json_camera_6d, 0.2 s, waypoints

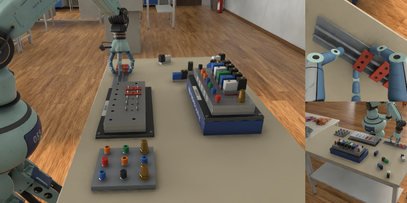R -149 -144 1317, 2 97 24, -2 -24 97, 68, tips 0 -39 147, 38 21 146, -37 22 147. Base. Camera 1294, -2 -90 -44
{"arm": {"position": [-0.149, -0.144, 1.317], "rotation": [-1.000, 0.027, -0.012, -0.018, -0.242, 0.970], "gripper": 0.068, "thumb": [0.000, -0.039, 0.147], "index": [0.038, 0.021, 0.146], "middle": [-0.037, 0.022, 0.147]}, "base": [0.000, 0.000, 0.000]}

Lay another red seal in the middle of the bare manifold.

{"arm": {"position": [-0.149, -0.144, 1.317], "rotation": [-1.000, 0.027, -0.012, -0.018, -0.241, 0.970], "gripper": 0.062, "thumb": [0.000, -0.038, 0.147], "index": [0.034, 0.019, 0.146], "middle": [-0.033, 0.019, 0.146]}, "base": [0.000, 0.000, 0.000]}
